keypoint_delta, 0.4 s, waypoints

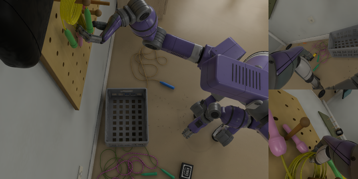R -176 810 516, -96 -29 2, -12 33 -94, 0, tips 15 40 125, 22 52 126, 3 50 125, -13 48 122. L 362 1627 349, 0 100 0, 78 0 62, 96, tips 15 12 123, 21 -106 124, 4 -106 125, -13 -107 122. Camera 2034, 1 94 34, 100 -1 0

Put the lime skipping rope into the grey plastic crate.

R519500518498500489498505491t505539479i497479489m502492495r500500500 L500500500
